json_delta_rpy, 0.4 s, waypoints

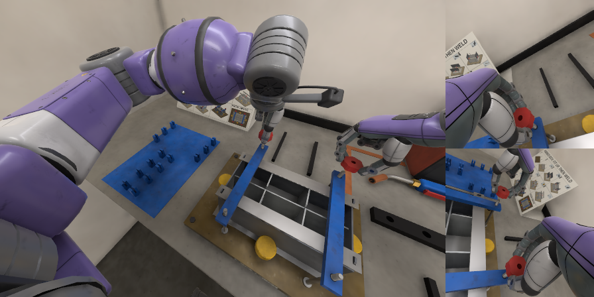R 495 -91 181, 0 0 -100, 53 85 0, 28, tips 15 25 124, 23 68 125, 6 68 125, -10 42 56. L 491 103 181, 0 0 -100, -98 -21 0, 28, tips 15 -24 124, 23 -67 125, 6 -68 126, -10 -43 56. Base. Camera 172 42 436, 60 36 -71, 52 -85 0

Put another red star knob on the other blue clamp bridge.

{"right": {"position": {"x": 0.7, "y": 0.3, "z": -6.7}, "rotation": {"roll": 0.0, "pitch": 0.1, "yaw": 0.0}, "grip": 0.13, "thumb": {"thumb_x": 1.0, "thumb_y": 15.5, "thumb_z": -4.5}, "index": {"index_x": -0.7, "index_y": -8.5, "index_z": -2.4}, "middle": {"middle_x": -0.1, "middle_y": -8.6, "middle_z": -2.9}, "ring": {"ring_x": 0.0, "ring_y": 0.0, "ring_z": -0.1}}, "left": {"position": {"x": 0.0, "y": 0.1, "z": -5.9}, "rotation": {"roll": -0.1, "pitch": 0.2, "yaw": 0.1}, "grip": 0.14, "thumb": {"thumb_x": 0.9, "thumb_y": -17.0, "thumb_z": -4.1}, "index": {"index_x": -1.1, "index_y": 8.1, "index_z": -2.0}, "middle": {"middle_x": -0.8, "middle_y": 9.2, "middle_z": -3.1}, "ring": {"ring_x": 0.0, "ring_y": 0.0, "ring_z": -0.1}}}
